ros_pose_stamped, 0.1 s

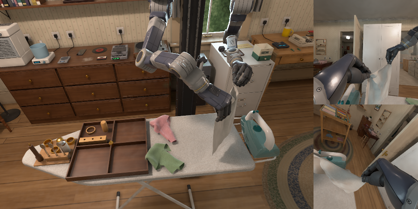R 625 -47 1167, -3 20 -98, 58 80 14, 0, tips 14 44 125, 21 52 126, 4 50 127, -12 47 122, -28 49 109. L 419 98 1161, 72 -50 -48, -68 -39 -62, 0, tips 15 -43 125, 23 -49 125, 4 -49 127, -13 -47 122, -28 -49 109. Base. Camera 1123 -302 1649, -77 3 -64, 8 100 -5
right_pose: {position: {x: 0.6250, y: -0.0474, z: 1.1666}, orientation: {x: -0.304, y: -0.948, z: -0.089, w: 0.045}}
right_gripper: {position: 0.0000}
right_thumb: {thumb_x: 0.0135, thumb_y: 0.0442, thumb_z: 0.1252}
right_index: {index_x: 0.0214, index_y: 0.0520, index_z: 0.1261}
right_middle: {middle_x: 0.0038, middle_y: 0.0497, middle_z: 0.1266}
right_ring: {ring_x: -0.0125, ring_y: 0.0470, ring_z: 0.1218}
right_little: {little_x: -0.0279, little_y: 0.0488, little_z: 0.1092}
left_pose: {position: {x: 0.4194, y: 0.0983, z: 1.1607}, orientation: {x: -0.659, y: 0.551, z: -0.510, w: 0.048}}
left_gripper: {position: 0.0000}
left_thumb: {thumb_x: 0.0152, thumb_y: -0.0427, thumb_z: 0.1248}
left_index: {index_x: 0.0229, index_y: -0.0494, index_z: 0.1254}
left_middle: {middle_x: 0.0041, middle_y: -0.0489, middle_z: 0.1266}
left_ring: {ring_x: -0.0127, ring_y: -0.0471, ring_z: 0.1218}
left_little: {little_x: -0.0280, little_y: -0.0491, little_z: 0.1095}
base: {forward: 0.0000, left: 0.0000, turn_left: 0.000}

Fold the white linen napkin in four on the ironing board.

right_pose: {position: {x: 0.6222, y: -0.0542, z: 1.1659}, orientation: {x: -0.305, y: -0.947, z: -0.089, w: 0.044}}
right_thumb: {thumb_x: 0.0167, thumb_y: 0.0655, thumb_z: 0.1172}
right_index: {index_x: 0.0198, index_y: 0.0385, index_z: 0.1207}
right_middle: {middle_x: 0.0046, middle_y: 0.0419, middle_z: 0.1226}
right_little: {little_x: -0.0279, little_y: 0.0487, little_z: 0.1092}
left_pose: {position: {x: 0.4163, y: 0.0927, z: 1.1632}, orientation: {x: -0.693, y: 0.511, z: -0.508, w: 0.012}}
left_thumb: {thumb_x: 0.0165, thumb_y: -0.0617, thumb_z: 0.1177}
left_index: {index_x: 0.0202, index_y: -0.0384, index_z: 0.1211}
left_middle: {middle_x: 0.0045, middle_y: -0.0415, middle_z: 0.1231}
left_ring: {ring_x: -0.0127, ring_y: -0.0478, ring_z: 0.1218}
base: {forward: 0.0002, left: 0.0000, turn_left: 0.000}
